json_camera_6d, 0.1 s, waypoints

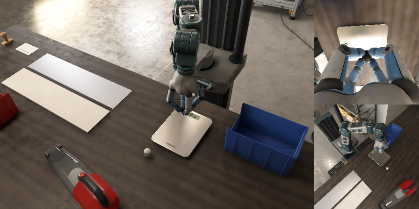R 102 10 1003, 5 76 65, -99 12 -6, 21, tips 0 -19 157, 20 0 157, 0 21 157, -20 0 157. Camera 883, -6 -70 -71
{"arm": {"position": [0.102, 0.010, 1.003], "rotation": [0.126, 0.644, -0.754, -0.991, 0.119, -0.063], "gripper": 0.021, "thumb": [0.000, -0.019, 0.157], "index": [0.020, 0.000, 0.157], "middle": [0.000, 0.021, 0.157], "ring": [-0.020, 0.000, 0.157]}}

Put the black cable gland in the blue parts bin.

{"arm": {"position": [0.174, 0.012, 0.978], "rotation": [0.125, 0.648, -0.751, -0.991, 0.118, -0.064], "gripper": 0.007, "thumb": [0.000, -0.011, 0.153], "index": [0.005, 0.000, 0.150], "middle": [0.000, 0.007, 0.150], "ring": [-0.005, 0.000, 0.150]}}
